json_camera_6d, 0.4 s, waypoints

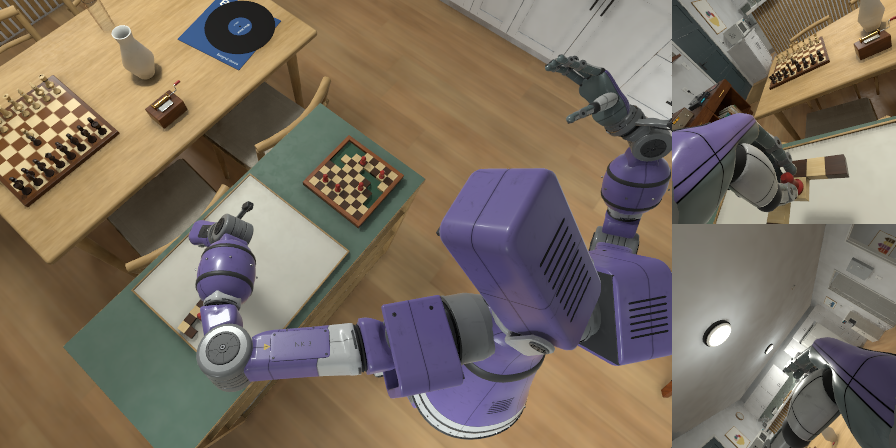R 444 -259 733, -97 10 -23, -13 -99 11, 96, tips 15 -12 123, 21 106 124, 4 106 125, -13 107 122. L -334 44 1051, -4 34 94, 96 27 -6, 8, tips 15 -35 124, 24 -58 126, 6 -57 125, -10 -38 58. Base. Camera 1134, 2 -35 -94
{"right": {"position": [0.444, -0.259, 0.733], "rotation": [0.218, -0.133, -0.967, -0.125, -0.986, 0.108], "gripper": 0.096, "thumb": [0.015, -0.012, 0.123], "index": [0.021, 0.106, 0.124], "middle": [0.004, 0.106, 0.125], "ring": [-0.013, 0.107, 0.122]}, "left": {"position": [-0.334, 0.044, 1.051], "rotation": [0.269, -0.903, 0.336, 0.962, 0.265, -0.059], "gripper": 0.008, "thumb": [0.015, -0.035, 0.124], "index": [0.024, -0.058, 0.126], "middle": [0.006, -0.057, 0.125], "ring": [-0.010, -0.038, 0.058]}, "base": [0.000, 0.000, 0.000]}

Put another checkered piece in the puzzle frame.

{"right": {"position": [0.444, -0.259, 0.733], "rotation": [0.218, -0.133, -0.967, -0.125, -0.986, 0.108], "gripper": 0.096, "thumb": [0.015, -0.012, 0.123], "index": [0.021, 0.106, 0.124], "middle": [0.004, 0.106, 0.125], "ring": [-0.013, 0.107, 0.122]}, "left": {"position": [-0.270, 0.006, 1.066], "rotation": [0.672, -0.691, 0.267, 0.740, 0.642, -0.200], "gripper": 0.000, "thumb": [0.016, -0.044, 0.122], "index": [0.023, -0.054, 0.123], "middle": [0.006, -0.054, 0.124], "ring": [-0.010, -0.038, 0.058]}, "base": [0.000, 0.000, 0.000]}
